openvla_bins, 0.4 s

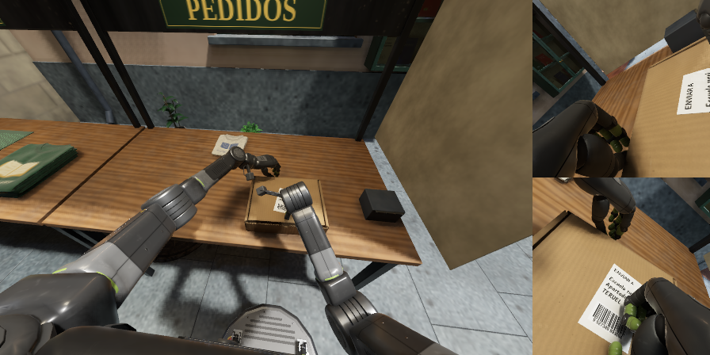R 87 121 685, -2 72 69, 26 -66 70, 8, tips 17 16 107, 20 35 72, 6 43 74, -10 40 66, -21 39 60. L 36 -9 818, 32 56 77, -86 51 -1, 3, tips 14 -38 124, 21 -56 125, 4 -56 125, -13 -57 122, -27 -58 109. Base. Camera 1463, 0 -70 -72

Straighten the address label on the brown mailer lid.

128 128 128 128 128 128 19 128 128 128 128 128 128 128 128 128 128 128 128 128 128 128 128 129 127 128 128 128 11 130 129 128 128 128 128 128 128 128 128 128 128 128 128 128 128 128 128
